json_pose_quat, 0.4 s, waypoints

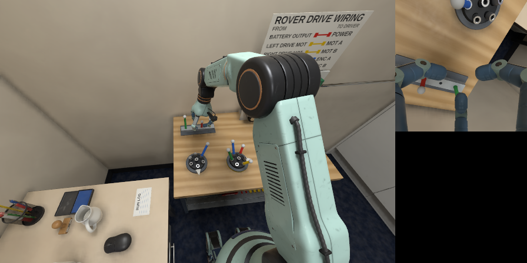R 525 149 165, -13 17 -98, 7 98 16, 41, tips 0 -29 133, 25 14 132, -25 14 132. Base. Camera 47 202 726, 62 -6 -78, -10 -99 0
{"arm": {"position": [0.525, 0.149, 0.165], "rotation": [0.068, -0.028, -0.994, -0.083], "gripper": 0.041, "thumb": [0.000, -0.029, 0.133], "index": [0.025, 0.014, 0.132], "middle": [-0.025, 0.014, 0.132]}, "base": [0.000, 0.000, 0.000]}

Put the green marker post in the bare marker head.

{"arm": {"position": [0.610, 0.201, 0.168], "rotation": [0.006, -0.011, -1.000, -0.008], "gripper": 0.035, "thumb": [0.000, -0.025, 0.132], "index": [0.022, 0.013, 0.131], "middle": [-0.022, 0.013, 0.131]}, "base": [0.000, 0.000, 0.001]}
